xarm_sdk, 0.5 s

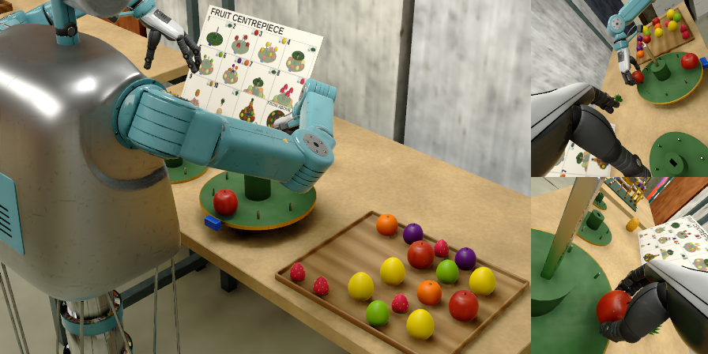R 544 -54 963, 0 0 -100, 31 95 0, 47, tips 14 16 124, 21 78 125, 3 78 125. L 459 240 1142, 0 0 -100, -53 85 0, 96, tips 15 12 123, 21 -106 124, 4 -106 125. Base. Camera -697 -1176 1897, 62 60 -51, 69 -73 -2
right.set_servo_cartesian([544.4, -54.3, 963.2, -179.9, -0.2, 161.8])
right.set_gripper_position(416)
right.move_thumb(14.2, 15.8, 124.2)
right.move_index(21.0, 77.8, 125.4)
right.move_middle(3.4, 77.6, 125.5)
left.set_servo_cartesian([458.8, 240.2, 1142.3, -179.8, 0.2, -147.8])
left.set_gripper_position(850)
left.move_thumb(15.1, 11.9, 123.1)
left.move_index(21.2, -105.6, 124.2)
left.move_middle(4.1, -106.2, 125.3)
base.move(0.0, 0.0, 0.0)

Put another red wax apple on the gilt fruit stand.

right.set_servo_cartesian([542.4, -53.8, 958.3, -179.9, -0.2, 161.8])
right.set_gripper_position(288)
right.move_thumb(17.2, 42.8, 118.2)
right.move_index(20.3, 60.4, 122.4)
right.move_middle(4.0, 67.4, 123.1)
left.set_servo_cartesian([458.7, 240.0, 1142.1, -179.8, 0.2, -147.7])
base.move(0.0, 0.1, 0.0)
